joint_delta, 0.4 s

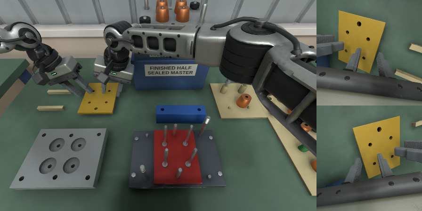R joints 85 -9 -97 56 -82 64 -118, 474 167 42, -1 34 -94, -2 94 34, 39. L joints 96 58 -111 90 -68 65 -155, 472 266 42, 0 -34 -94, -1 94 -34, 39. Torso joints 380. Base. Head 0 52. Camera 115 0 418, 62 0 -79, 0 -100 0

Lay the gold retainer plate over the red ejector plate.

R483489493482493489492500 L481495498499491477499500 B500500500 E500500
